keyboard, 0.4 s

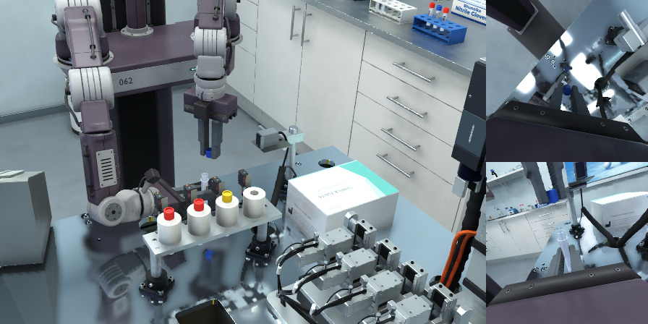R -60 794 1166, 79 20 58, 60 1 -80, 15. L -52 682 1171, 0 100 0, 88 0 -48, 19. Camera 840, 2 52 86, 100 -3 0

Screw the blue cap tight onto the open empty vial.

R> x15 L> a8 f22 s5 x19
